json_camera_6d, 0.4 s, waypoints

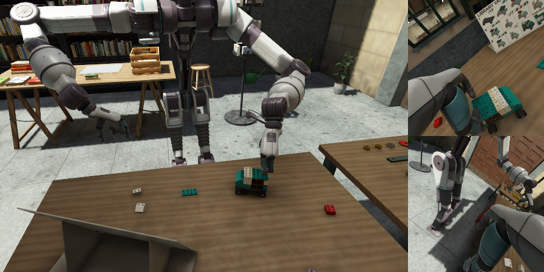R -417 4 1122, 1 86 51, 96 -15 24, 59, tips 21 4 153, 21 112 154, 9 55 92. L 240 136 961, 0 86 51, 15 -51 85, 17, tips 24 -31 134, 26 -82 135, 9 -54 93. Base. Camera 723, -1 -86 -52
{"right": {"position": [-0.417, 0.004, 1.122], "rotation": [-0.288, -0.485, 0.825, 0.957, -0.155, 0.244], "gripper": 0.059, "thumb": [0.021, 0.004, 0.153], "index": [0.021, 0.112, 0.154], "middle": [0.009, 0.055, 0.092]}, "left": {"position": [0.240, 0.136, 0.961], "rotation": [-0.989, -0.072, 0.127, 0.146, -0.507, 0.849], "gripper": 0.017, "thumb": [0.024, -0.031, 0.134], "index": [0.026, -0.082, 0.135], "middle": [0.009, -0.054, 0.093]}, "base": [0.000, 0.000, 0.000]}

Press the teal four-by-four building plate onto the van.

{"right": {"position": [-0.416, 0.004, 1.121], "rotation": [-0.284, -0.480, 0.830, 0.959, -0.152, 0.239], "gripper": 0.059, "thumb": [0.021, 0.004, 0.153], "index": [0.021, 0.112, 0.154], "middle": [0.009, 0.055, 0.092]}, "left": {"position": [0.242, 0.153, 0.971], "rotation": [-0.989, -0.072, 0.127, 0.146, -0.508, 0.849], "gripper": 0.008, "thumb": [0.024, -0.036, 0.134], "index": [0.027, -0.073, 0.135], "middle": [0.009, -0.054, 0.093]}, "base": [0.000, 0.000, 0.000]}
